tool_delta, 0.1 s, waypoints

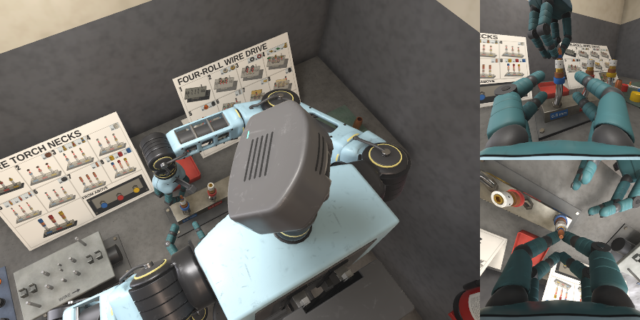R -202 903 421, -1 100 0, -55 0 -84, 0, tips 19 -6 129, 19 9 130, -19 4 130, -19 -5 130. L -174 959 336, -11 -22 97, 99 0 11, 42, tips 19 29 131, 19 -30 132, -19 -29 131, -19 29 131. Base. Camera 1079, -2 86 50, 100 2 0

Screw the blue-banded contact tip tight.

R501500500500501498500t500501500i500498500m500498499r500502499 L500501500500500500499t500500500i500500500m500500500r500500500 B500500500
